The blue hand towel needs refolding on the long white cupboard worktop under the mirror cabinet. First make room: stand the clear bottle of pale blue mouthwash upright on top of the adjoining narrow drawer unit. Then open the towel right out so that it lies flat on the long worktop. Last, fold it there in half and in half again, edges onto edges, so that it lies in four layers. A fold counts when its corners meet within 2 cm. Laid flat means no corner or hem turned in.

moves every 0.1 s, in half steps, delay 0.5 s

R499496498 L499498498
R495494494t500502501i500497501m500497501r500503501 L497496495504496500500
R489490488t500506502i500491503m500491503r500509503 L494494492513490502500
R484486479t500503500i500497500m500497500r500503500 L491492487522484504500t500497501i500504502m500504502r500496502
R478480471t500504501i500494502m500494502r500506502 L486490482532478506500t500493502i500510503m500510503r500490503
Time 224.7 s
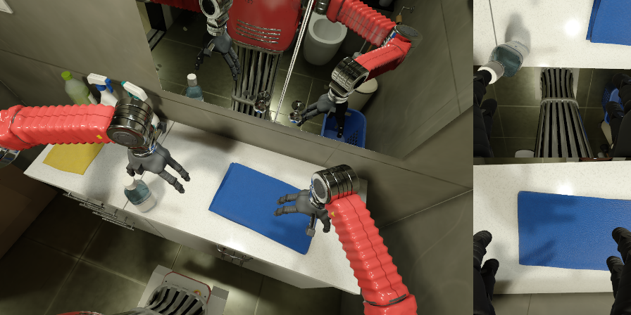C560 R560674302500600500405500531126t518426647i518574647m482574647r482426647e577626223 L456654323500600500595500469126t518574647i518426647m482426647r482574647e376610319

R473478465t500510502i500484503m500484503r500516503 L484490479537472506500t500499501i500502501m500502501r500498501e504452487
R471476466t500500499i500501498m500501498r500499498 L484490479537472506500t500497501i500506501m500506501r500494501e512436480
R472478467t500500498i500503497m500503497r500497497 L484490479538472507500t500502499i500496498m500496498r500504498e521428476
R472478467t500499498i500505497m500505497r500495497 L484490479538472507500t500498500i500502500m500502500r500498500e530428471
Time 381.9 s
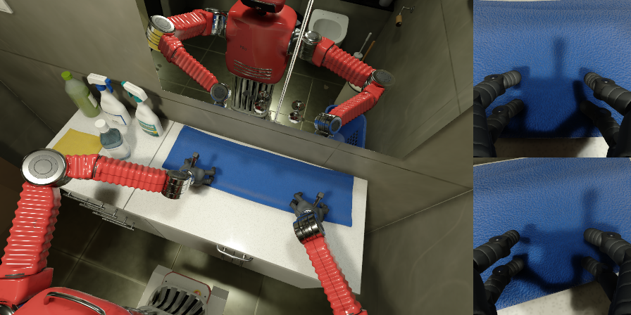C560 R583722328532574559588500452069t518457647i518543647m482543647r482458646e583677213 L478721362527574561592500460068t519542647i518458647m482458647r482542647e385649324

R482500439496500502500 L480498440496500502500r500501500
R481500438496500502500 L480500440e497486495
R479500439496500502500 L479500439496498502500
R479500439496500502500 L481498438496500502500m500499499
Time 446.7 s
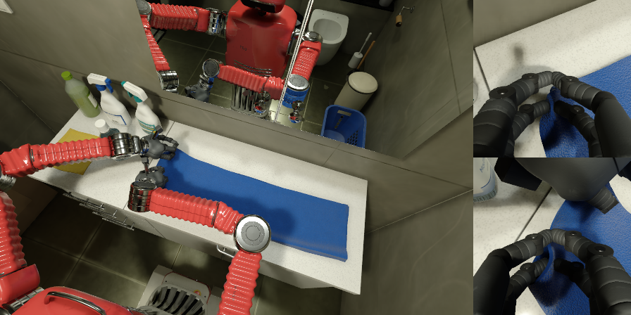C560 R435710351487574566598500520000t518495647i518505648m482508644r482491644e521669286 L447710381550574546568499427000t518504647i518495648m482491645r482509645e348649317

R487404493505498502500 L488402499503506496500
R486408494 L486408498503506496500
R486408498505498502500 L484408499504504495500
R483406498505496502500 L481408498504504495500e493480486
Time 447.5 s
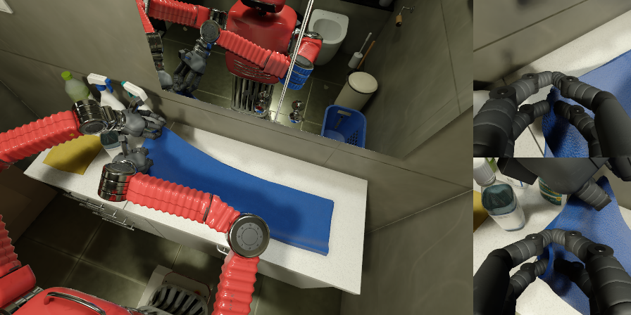C560 R430672349485570569598500521000t518495647i518505648m482508644r482491644e515650283 L443672381557570544561500421000t518504647i518495648m482491645r482509645e341641311

R483410498508494503500 L479410499506502495500
R483410498508494503500 L481412498506502495500
R481410498507494501500 L481410498505502493500
R481412498507494501500 L481410498503502494500e513476491
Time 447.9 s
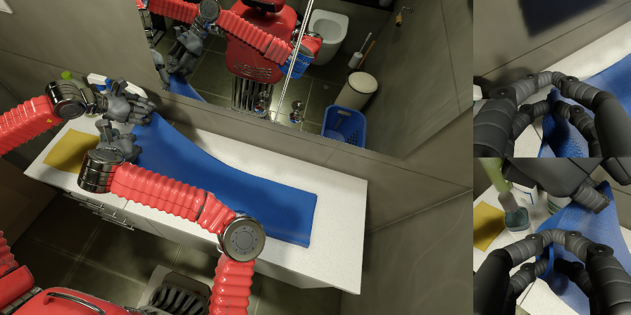C560 R427655349482567572597500525000t518495647i518505648m482508644r482491644e511641281 L439655381560566544560499420000t518504647i518495648m482491645r482509645e340637308

R485420497506494503500 L483418498504502495500e515476490
R487432498506494503500 L486432498504502495500e514480493
R492454497 L490456498
R495476498 L495474498
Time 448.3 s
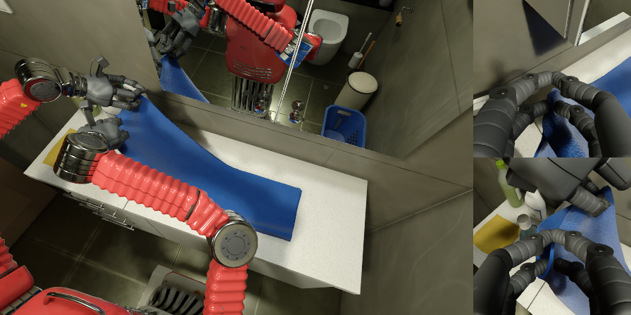C560 R422635349477563574596500529000t518495647i518505648m482508644r482491644e506633278 L435635381564562546558500419000t518504647i518495648m482491645r482509645e341634306

R496488497 L499488498502500499500
hold
R499498498
hold
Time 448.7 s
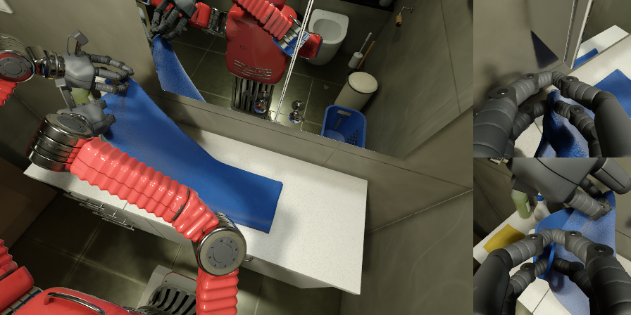C560 R419619350473559576594500534000t518495647i518505648m482508644r482491644e499627274 L432619381567558546557500418000t518504647i518495648m482491645r482509645e344629304

hold
hold
hold
hold
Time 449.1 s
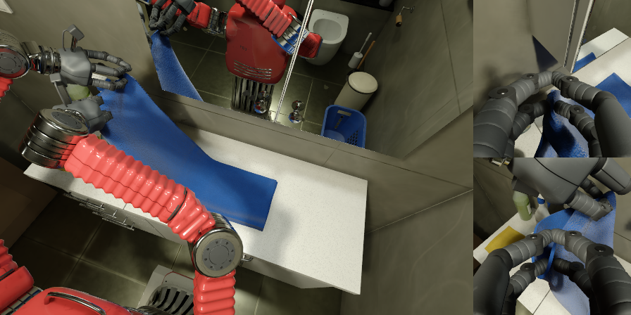C560 R419618350473559576594500534000t518495647i518505648m482508644r482491644e497626274 L432618381567557547557500418000t518504647i518495648m482491645r482509645e345628304

hold
hold
L498496496
hold
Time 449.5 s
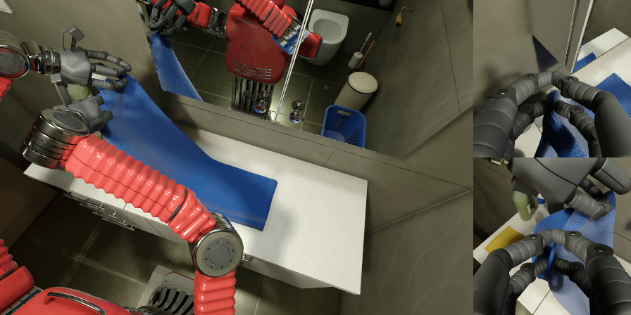C560 R419618350473559576594500534000t518495647i518505648m482508644r482491644e497626274 L431618381567557547557500418000t518504647i518495648m482491645r482509645e344628304

hold
hold
hold
hold
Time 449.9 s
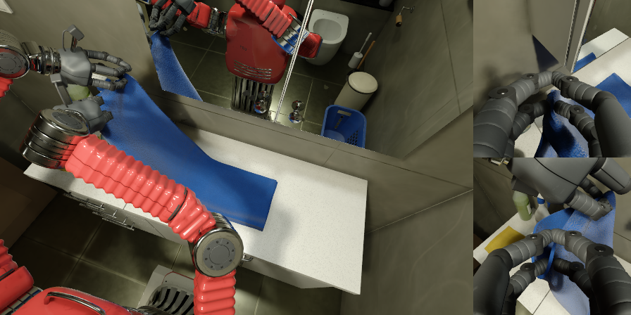C560 R419618350473559576594500533000t518495647i518505648m482508644r482491644e497626274 L431618381567557547557500418000t518504647i518495648m482491645r482509645e344628304

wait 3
R512504492500502500500 L512504494
R528512488500504500500 L528512490
R552524482499508498500 L553524481500502500500
R569532477497510499500 L571534477
R580540472497512499500 L580540472
R585544469496514500500 L586542471e526490507
R584546470495512498500 L587546473e533488508
R579548475495510498500 L582548476499502503500
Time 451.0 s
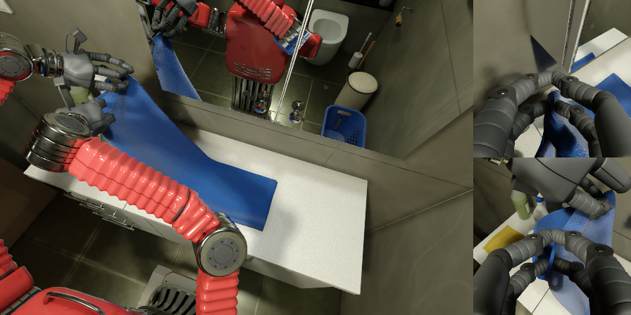C560 R422619349474559576595500532000t518495647i518505648m482508644r482491644e501626274 L434619380567557547557500418000t518504647i518495648m482491645r482509645e345629304

R574552482495506498500 L574552482497502504500
R571554486495502498500 L571554486497500504500
R570558486493500499500 L573556485497500504500
R568556487493500499500 L570556484497500506500
